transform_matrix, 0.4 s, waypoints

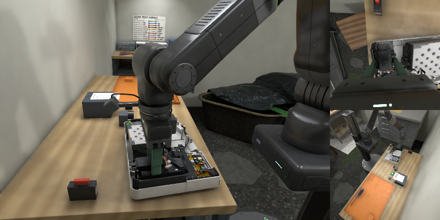R 557 147 79, 0 0 -100, 18 -98 0, 50. Camera 566 523 379, -7 -91 -41, -100 6 5
matrix: 0.984 0.181 -0.005 0.557 0.181 -0.984 -0.004 0.147 -0.005 0.003 -1.000 0.079; gripper: 0.050

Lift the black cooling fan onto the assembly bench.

matrix: 0.984 0.181 -0.001 0.557 0.181 -0.984 0.002 0.147 0.000 -0.002 -1.000 0.079; gripper: 0.012
